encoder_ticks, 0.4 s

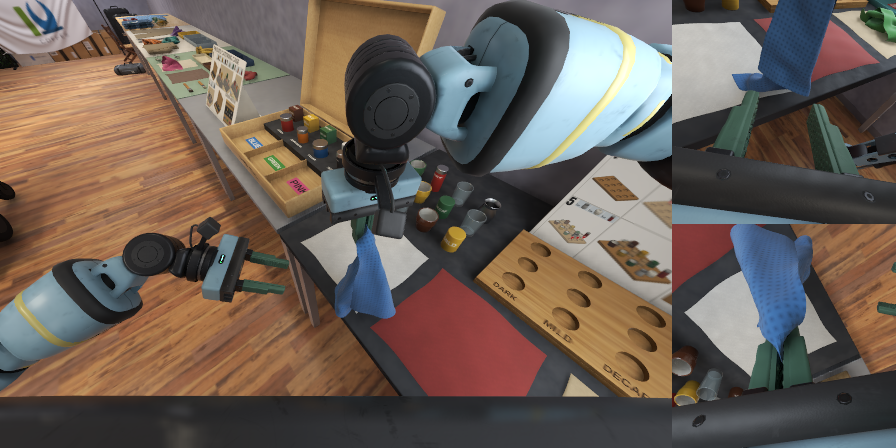R joints 131 22 -88 111 103 -91 -107, 410 -40 1040, 5 1 -100, -29 96 -1, 3. L joints 52 55 -40 120 113 -51 -59, 399 109 923, 0 -93 -36, -100 0 0, 44. Torso joints 415. Base. Head 0 49. Camera 188 0 1319, 66 0 -75, 0 -100 0
3536,2297,1043,3315,3216,1011,827,3,2640,2669,1590,3413,3328,1469,1374,44,415,0,0,2048,2049,2603

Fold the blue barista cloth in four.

3562,2282,1070,3218,3260,961,801,0,2640,2669,1590,3413,3328,1469,1374,44,415,0,0,2048,2049,2602
